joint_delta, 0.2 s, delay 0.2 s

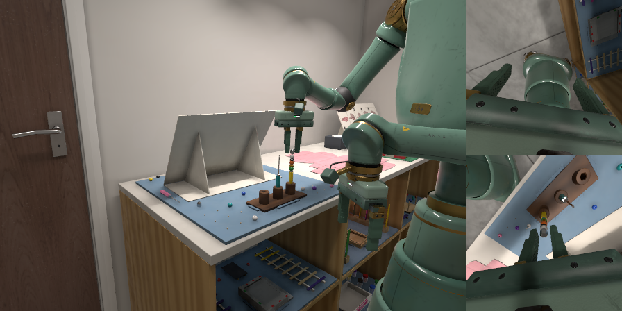R joints 22 27 -33 105 165 134 -105, 389 -208 966, 0 0 -100, 100 6 0, 22. L joints 5 0 -27 91 40 -115 65, 334 99 848, 0 0 -100, 0 -100 0, 110. Torso joints 495. Base. Camera 657 617 1142, -9 -97 -23, -100 10 0

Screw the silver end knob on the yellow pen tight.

R500499501499500500491500 B500500500
